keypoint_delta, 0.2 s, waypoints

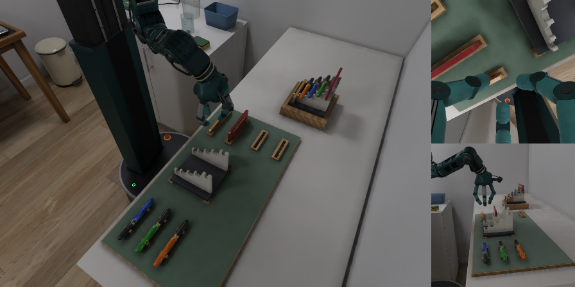R -10 563 569, 0 100 1, -100 0 6, 37, tips 0 -27 153, 23 13 152, -23 13 152. Base. Camera 1526, 0 77 63, 100 0 0

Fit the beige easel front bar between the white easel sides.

R504508525502500488496500507t500500500i500500500m499500499 B500500500
